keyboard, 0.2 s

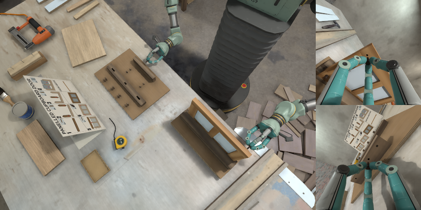R -102 1103 709, -76 9 -65, 7 100 6, 7, tips 0 -13 146, 10 6 145, -10 5 146. L 371 889 130, -77 1 -64, -1 -100 0, 8, tips 0 11 146, 12 -7 146, -10 -5 146. Base. Camera 1157, -4 94 34, 100 4 0

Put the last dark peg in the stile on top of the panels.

R> d8 r12 s1 x7 L> x8
